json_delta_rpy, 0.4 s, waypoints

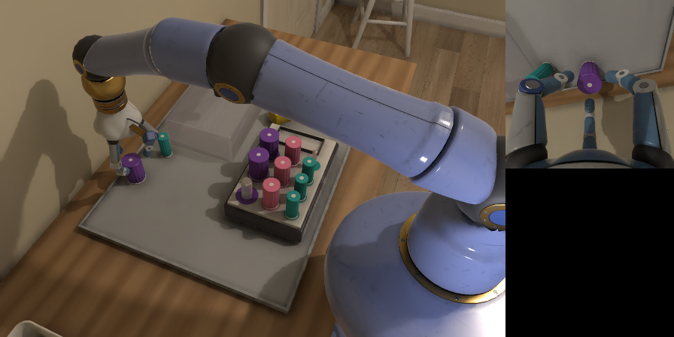R 690 46 86, 1 0 -100, 58 81 0, 54, tips 0 -35 147, 30 17 147, -30 17 146. Base. Camera 144 424 780, 34 -54 -77, -85 -52 -1

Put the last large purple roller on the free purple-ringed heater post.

{"arm": {"position": {"x": 1.3, "y": -0.6, "z": -14.9}, "rotation": {"roll": 0.0, "pitch": -0.5, "yaw": 0.0}, "thumb": {"thumb_x": 0.0, "thumb_y": -0.1, "thumb_z": 0.0}, "index": {"index_x": -0.1, "index_y": 0.0, "index_z": -0.6}, "middle": {"middle_x": -0.1, "middle_y": 0.2, "middle_z": 0.0}}, "base": {"forward": 0.2, "left": 0.1, "turn_left": 0.0}}
